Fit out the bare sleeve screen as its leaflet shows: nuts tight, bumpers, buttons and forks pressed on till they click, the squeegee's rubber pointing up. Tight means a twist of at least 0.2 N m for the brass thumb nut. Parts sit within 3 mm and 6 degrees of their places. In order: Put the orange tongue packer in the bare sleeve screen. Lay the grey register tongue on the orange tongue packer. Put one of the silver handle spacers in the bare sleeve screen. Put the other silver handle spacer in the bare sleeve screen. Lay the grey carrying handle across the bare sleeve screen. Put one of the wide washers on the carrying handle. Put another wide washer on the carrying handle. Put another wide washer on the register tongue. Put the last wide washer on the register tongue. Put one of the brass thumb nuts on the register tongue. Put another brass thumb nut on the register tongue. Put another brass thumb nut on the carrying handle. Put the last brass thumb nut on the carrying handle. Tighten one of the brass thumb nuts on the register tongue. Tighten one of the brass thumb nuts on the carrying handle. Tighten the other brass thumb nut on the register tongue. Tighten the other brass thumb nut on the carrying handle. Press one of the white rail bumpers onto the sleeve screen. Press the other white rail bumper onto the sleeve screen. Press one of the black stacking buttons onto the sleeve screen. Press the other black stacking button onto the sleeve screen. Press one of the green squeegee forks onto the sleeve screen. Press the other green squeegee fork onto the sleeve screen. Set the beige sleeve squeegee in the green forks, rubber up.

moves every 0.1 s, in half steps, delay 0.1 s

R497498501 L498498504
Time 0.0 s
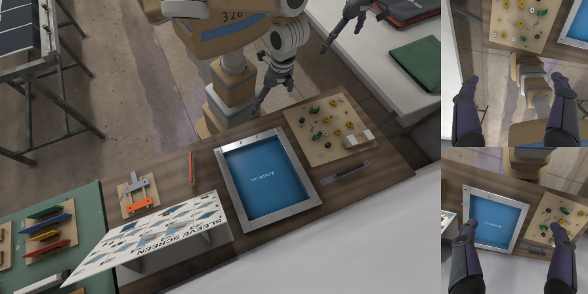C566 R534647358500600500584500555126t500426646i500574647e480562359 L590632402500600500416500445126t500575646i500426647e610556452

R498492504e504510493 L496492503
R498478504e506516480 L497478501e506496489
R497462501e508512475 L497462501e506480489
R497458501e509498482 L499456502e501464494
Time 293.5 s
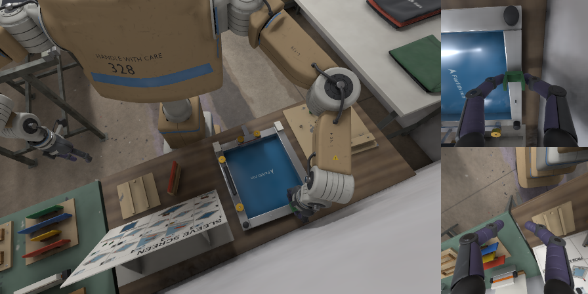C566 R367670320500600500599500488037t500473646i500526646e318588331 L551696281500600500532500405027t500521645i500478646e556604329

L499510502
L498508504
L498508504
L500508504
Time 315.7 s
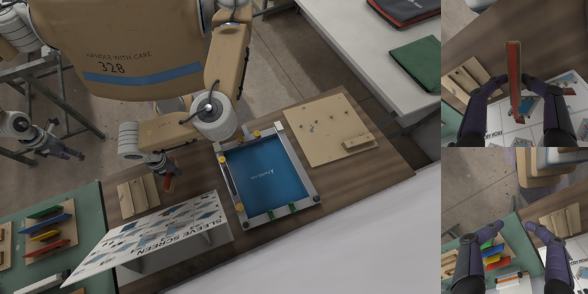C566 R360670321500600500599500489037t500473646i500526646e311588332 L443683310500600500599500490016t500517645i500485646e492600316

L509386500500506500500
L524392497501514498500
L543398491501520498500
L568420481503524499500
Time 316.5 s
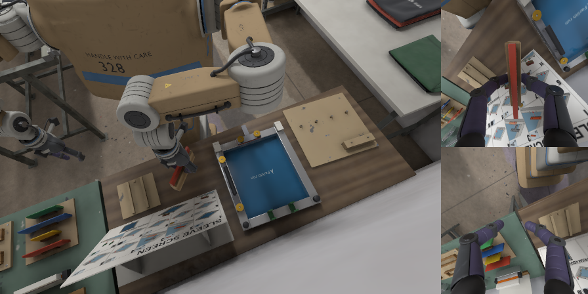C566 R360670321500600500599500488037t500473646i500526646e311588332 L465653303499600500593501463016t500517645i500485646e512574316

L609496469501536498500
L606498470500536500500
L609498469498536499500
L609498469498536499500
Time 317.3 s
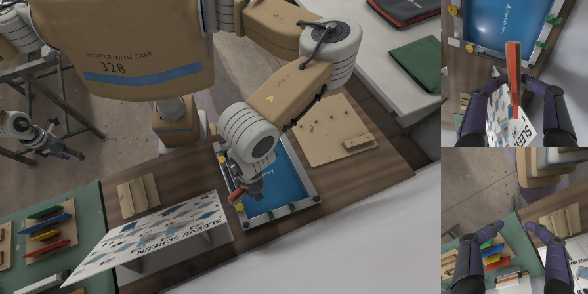C566 R360670321500600500599500489037t500473646i500526646e311588332 L514653287499600500558501419016t500517645i500485646e545573329

L604506469498530499500
L602518469498528499500
L588536474499526497500
L567562481499522497500
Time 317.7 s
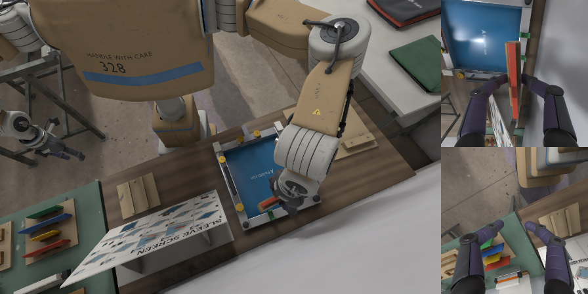C566 R360670321500600500599500488037t500473646i500526646e311588332 L536658280499600501539501408016t500517645i500485646e548576330

L542582488498518499500
L521588495
L504580500
L496556503
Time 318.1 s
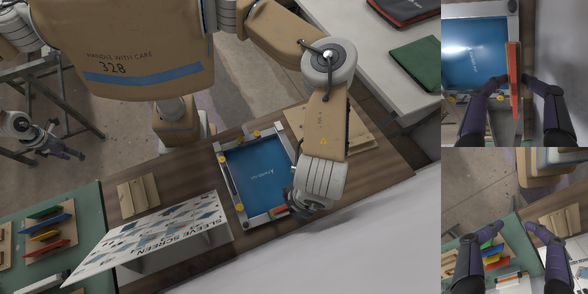C566 R360670321500600500599500489037t500473646i500526646e311588332 L542676278499600501532501405016t500517645i500485646e546586328

L496534503
L496512503
hold
hold
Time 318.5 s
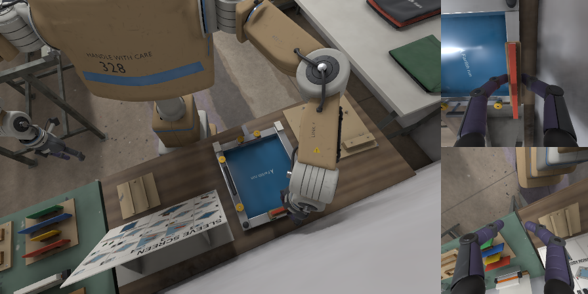C566 R360670321500600500599500489037t500473646i500526646e311588332 L542681278499600500532500405016t500517645i500485646e546589328

hold
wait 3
L498498504501500498500
L495502504502502496500
L495504504504502497500
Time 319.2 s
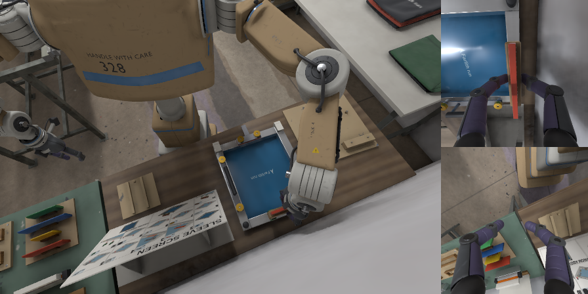C566 R360670321500600500599500489037t500473646i500526646e311588332 L542681278500600501532501405016t500517645i500485646e545589327

L497506505
L498506504
L498508504
L498508504
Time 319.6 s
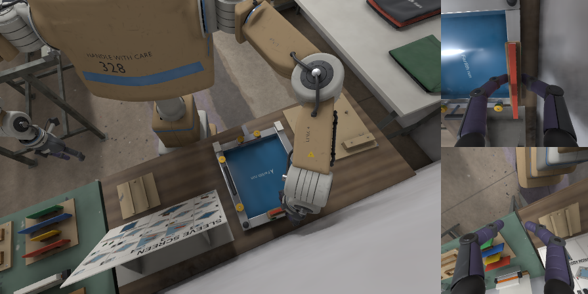C566 R360670321500600500599500489037t500473646i500526646e311588332 L541683278501600502531502405016t500517645i500485646e544590326

L500508504
L500508504
L499508502
L499508502
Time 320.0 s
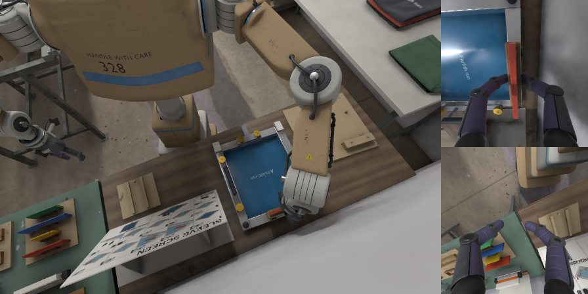C566 R360670321500600500599500489037t500473646i500526646e311588332 L541686278501600502531502405016t500517645i500485646e543592326

L500508504
L500506504
L498506504
L498506504
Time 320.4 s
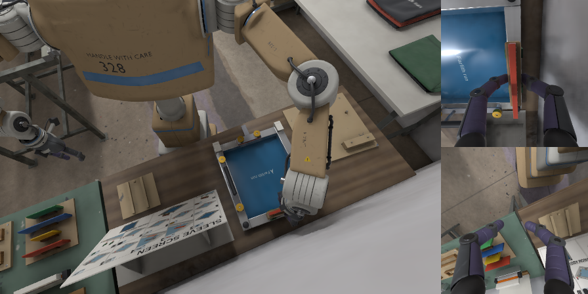C566 R360670321500600500599500489037t500473646i500526646e311588332 L541689278501600502531502405016t500517645i500485646e543594325

L498504504
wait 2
Lt500489496i500518493
L498498504t500499500i500502500
Lt500502500i500498500
L500496504t500504500i500496500
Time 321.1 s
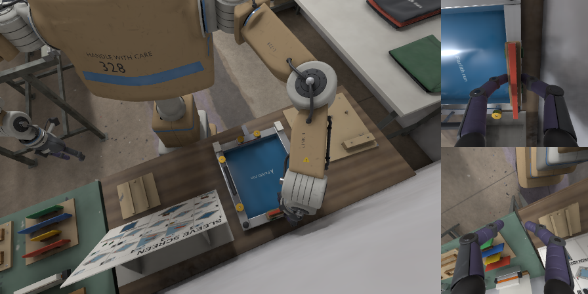C566 R360670321500600500599500489037t500473646i500526646e311588332 L541689278501600502531502405019t500518645i500483647e542594325

L500488504t500507500i500492500
L501466503t500508500i500491500
L497448505t500504501i500494500
L495440513i500498500
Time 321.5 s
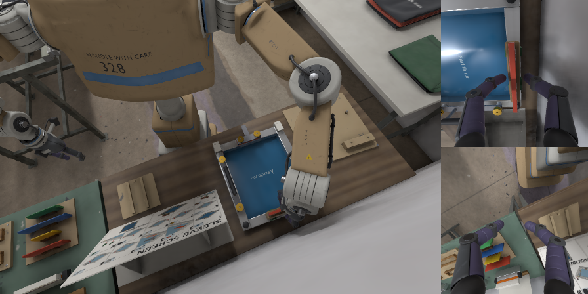C566 R360670321500600500599500489037t500473646i500526646e311588332 L541683278501600502531501405035t500526646i500475647e544590326

L489440526
L480448544
L469462563
L460474581
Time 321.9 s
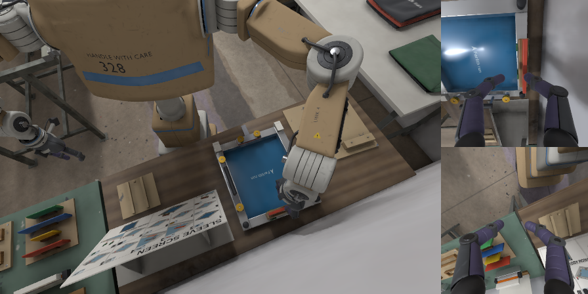C566 R360670321500600500599500489037t500473646i500526646e311588332 L537672286501600501531501405034t500525646i500475647e553584333

L455486591499500502500
L451492598
L449498602501500503500
L446500603
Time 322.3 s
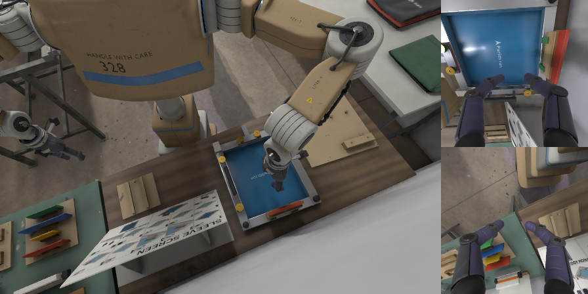C566 R360670321500600500599500488037t500473646i500526646e311588332 L527671306501600499531499405034t500525646i500475647e561584342

L448500595
L455500587
L463498571
L474498550501500503500
